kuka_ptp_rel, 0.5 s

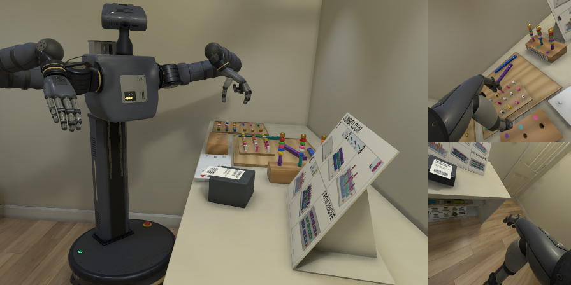R joints 67 97 -48 130 78 -77 46, 414 -400 207, 0 0 -100, 98 -18 0, 96, tips 15 -30 113, 21 123 113, 4 124 114, -13 124 110, -29 118 91. L joints 114 65 -90 132 75 -107 97, 434 291 231, 0 0 -100, -79 -61 0, 74, tips 15 -2 124, 24 -89 125, 6 -92 125, -10 -40 67, -21 -39 60. Torso joints 605. Base. Camera 1311 -761 410, -66 70 -26, 72 69 4

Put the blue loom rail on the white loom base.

R: PTP_REL {A1 0.07, A2 -0.08, A3 0.11, A4 -0.03, A5 0.06, A6 -0.17, A7 0.00}
L: PTP_REL {A1 -8.30, A2 -0.54, A3 -5.26, A4 -18.69, A5 -11.61, A6 14.86, A7 -12.82}
L: GRIP(36.4)
L: SET_thumb({thumb_x 0.0, thumb_y -15.9, thumb_z 0.2})
L: SET_index({index_x -0.3, index_y 13.6, index_z -0.2})
L: SET_middle({middle_x 0.0, middle_y 12.5, middle_z 0.1})
